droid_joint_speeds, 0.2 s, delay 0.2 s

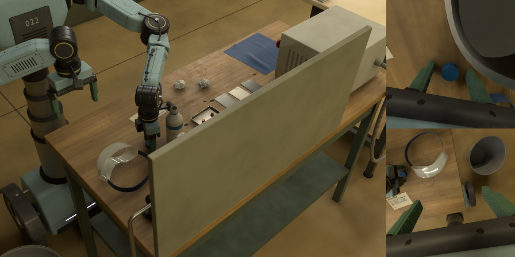R joints 93 18 -74 82 -90 107 -116, 487 -72 287, 0 0 -100, 0 -100 0, 110. L joints 72 26 -90 73 77 -78 117, 521 151 14, 0 -1 -100, 93 -37 0, 58. Torso joints 305. Camera 1423 -476 1108, -54 49 -68, 66 75 2

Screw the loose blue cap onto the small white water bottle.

[0.00, 0.00, 0.00, 0.00, 0.00, 0.00, 0.00, 0.00, 0.00, -0.01, 0.00, -0.01, 0.00, -0.01, 0.00, 1.00, 0.000]
